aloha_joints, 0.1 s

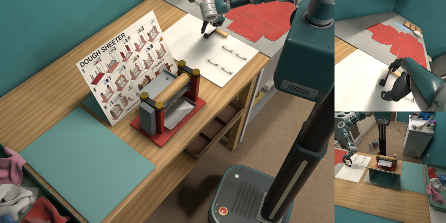R joints 38 60 -62 90 30 -91 142, 489 -442 84, 21 -5 -98, -24 -97 0, 69, tips 15 5 124, 24 89 125, 7 89 125, -10 40 66, -21 39 59. Torso joints 843. Base. Camera 90 884 1220, 25 -55 -80, -91 -42 0
[0.664, 1.039, -1.087, 1.570, 0.532, -1.588, 2.472, 0.72, 0.015, 0.005, 0.124, 0.024, 0.089, 0.125, 0.007, 0.089, 0.125, -0.010, 0.040, 0.066, -0.021, 0.039, 0.059, 0.843, 0.000, 0.000, 0.000]

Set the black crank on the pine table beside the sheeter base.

[0.659, 1.029, -1.082, 1.555, 0.529, -1.594, 2.497, 0.72, 0.015, 0.005, 0.124, 0.024, 0.089, 0.125, 0.007, 0.089, 0.125, -0.010, 0.040, 0.066, -0.021, 0.039, 0.060, 0.843, 0.000, 0.000, 0.000]
